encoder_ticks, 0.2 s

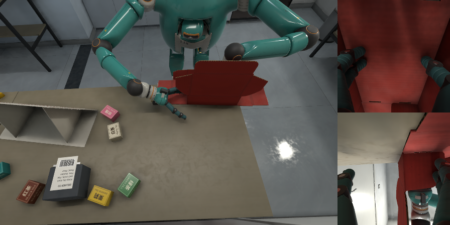R joints 67 58 -48 95 -57 49 23, 516 -47 839, 1 89 -45, -100 1 0, 126, tips 0 -75 145, 12 74 147, -12 75 146. L joints 89 60 -64 120 -97 88 78, 424 124 820, -1 -6 -100, 100 -1 0, 91, tips 0 55 145, 12 -54 147, -12 -54 147. Torso joints 400. Base. Camera 959 -71 1491, -51 -6 -86, -5 100 -4
2808,2709,1505,3126,1403,2601,2309,126,0,-75,145,12,74,147,-12,75,146,3061,2729,1323,3412,942,3048,2937,91,0,55,145,12,-54,147,-12,-54,147,400,0,0,2048

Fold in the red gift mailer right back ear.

2830,2686,1485,3125,1380,2581,2338,126,0,-75,145,12,74,147,-12,76,145,3049,2734,1317,3429,912,3031,2951,92,0,55,145,12,-54,148,-12,-54,147,400,0,0,2048
